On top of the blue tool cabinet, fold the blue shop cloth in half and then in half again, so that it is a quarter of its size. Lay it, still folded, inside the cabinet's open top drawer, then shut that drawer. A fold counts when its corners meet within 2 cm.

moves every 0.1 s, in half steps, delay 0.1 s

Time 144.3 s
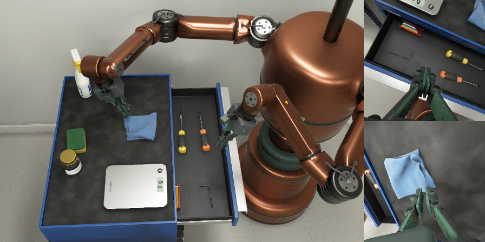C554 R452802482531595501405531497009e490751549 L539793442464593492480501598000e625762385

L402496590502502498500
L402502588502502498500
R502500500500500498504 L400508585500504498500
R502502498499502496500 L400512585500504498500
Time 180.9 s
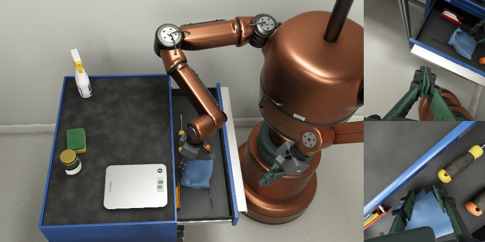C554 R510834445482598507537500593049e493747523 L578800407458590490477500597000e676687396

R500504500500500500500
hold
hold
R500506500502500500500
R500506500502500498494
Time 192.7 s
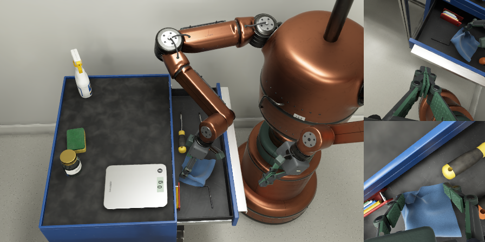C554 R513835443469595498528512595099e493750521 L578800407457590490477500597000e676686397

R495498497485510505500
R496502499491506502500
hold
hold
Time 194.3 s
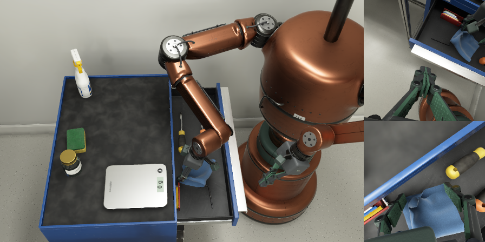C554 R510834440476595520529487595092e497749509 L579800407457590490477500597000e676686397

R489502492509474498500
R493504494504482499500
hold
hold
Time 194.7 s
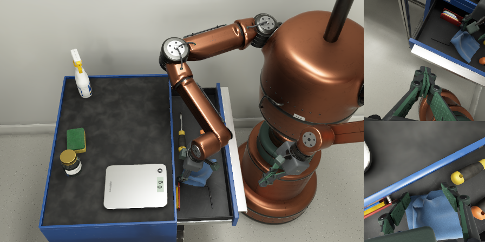C554 R508834438474594521517483597084e498749507 L578800407457590490477500597000e676686397

hold
R501506504493502503503
R503510507485506503500
R502512509481506504500
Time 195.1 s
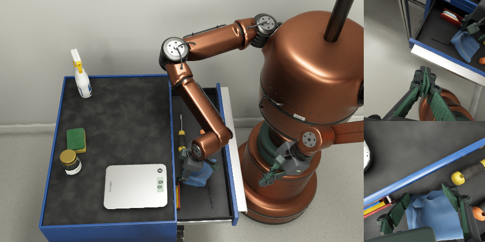C554 R509834438474595519517485597088e498749507 L579800407457590490477500597000e676686397

R503512507481506504500
R503512505485502503500
R501510504489502502496
R502508502494500501500
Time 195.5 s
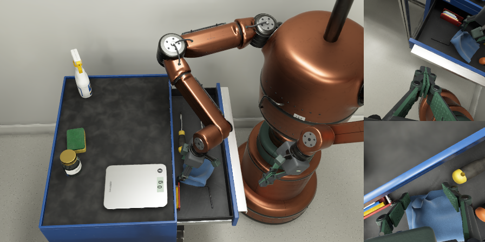C554 R509835439472596509520496598088e496750513 L579800407457590490477500597000e676686397

R500506500498498500490
R498506498
R497506495500498500490
R497506493502496500500
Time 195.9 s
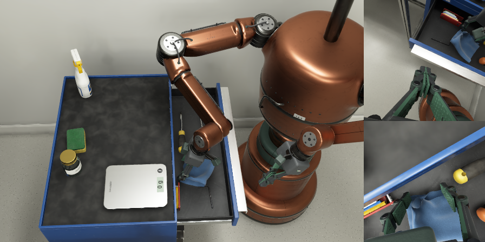C554 R509835438472596507520499598079e495750514 L579800407457590490477500597000e676686397

R497506493502496500490
R497506493502496498500
R497506495502496498490
R497506495
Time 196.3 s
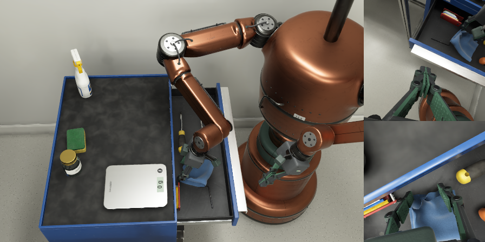C554 R509835437472596507517498598067e495750513 L579800407457590490477500597000e676686397

R499506496502496500493
R499506496502496500500
R499506496502496500500
R498506498
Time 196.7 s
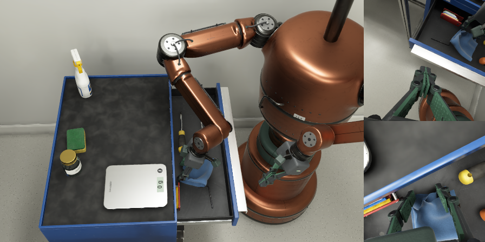C554 R508835436471596506515498599058e496750513 L579800407457590490477500597000e676686397

hold
hold
hold
R500504500506498499500
R500502500513498499500
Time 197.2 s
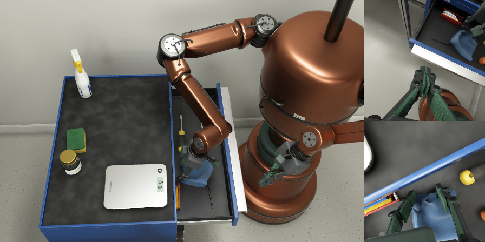C554 R508835435471596506514498599058e496750513 L579800407457590490477500597000e676686397

R500498498519500496500
R500496498524500495500
R499496496529498496500e527492440
R499496496533496497500
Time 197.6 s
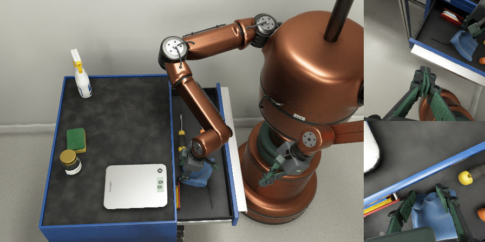C554 R508834435473595515514489598058e498749508 L579800407457590490477500597000e676686397

R499496496525496497500
R500500500
R500502502506500499500
hold
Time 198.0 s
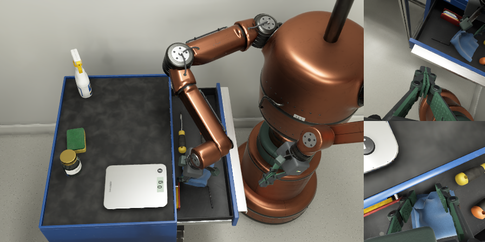C554 R508833434474593528512474596058e502748499 L579800407457590490477500597000e676686397

R500502502
hold
R500500502498500502500
R501496504492500500500
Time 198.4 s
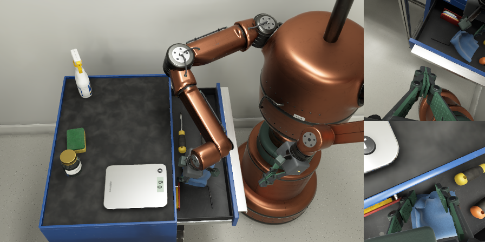C554 R508833434474592529512473596058e502748499 L579800407457590490477500597000e676686397

R501490504483500503500
R503482507475500503500
R506476509471498504504
R510472512469498504500
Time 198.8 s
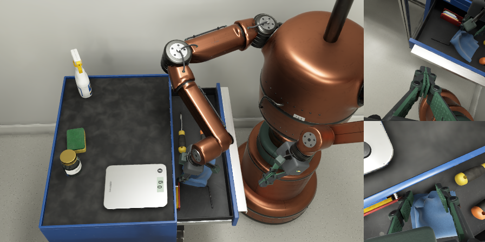C554 R508832435473594521512481598059e500747504 L578800407457590490477500597000e676686397

R517476516473496503505
R522486521482494500500
R527494528492492500500
R530500531498490500500
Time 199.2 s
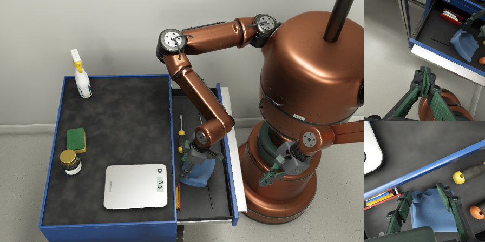C554 R510828437471596505510498599064e495745515 L578800407457590490477500597000e676686397

R528502530500490500503
R525506526500492500500
R518506520498494500500e498496512
hold
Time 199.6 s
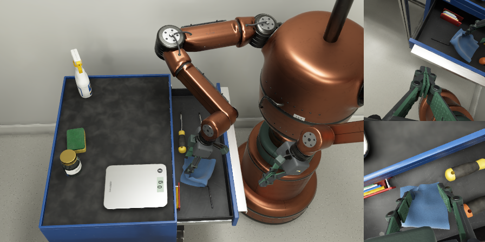C554 R515828442471596502504499600067e494745519 L578800407457590490477500597000e676686397

R505502505500498500500
hold
hold
hold
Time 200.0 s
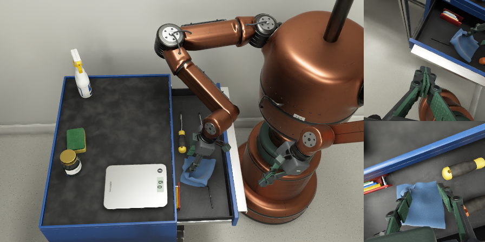C554 R517829444471596501503500600067e494744520 L578800407457590490477500597000e676686397

R504500499502494490493
R509502498502488480486
R512506500504492472500
R512512500506498473500
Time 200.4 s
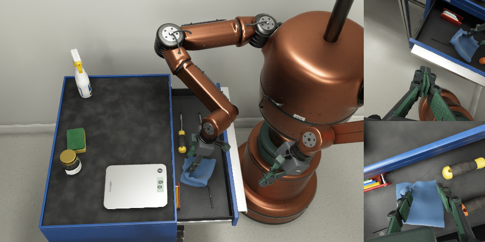C554 R517829443475597501500499600059e493744521 L579800407457590490477500597000e676686397

R510518502506502479500
R508520500507502487503
R502518498506506493500
R498510498505510497508
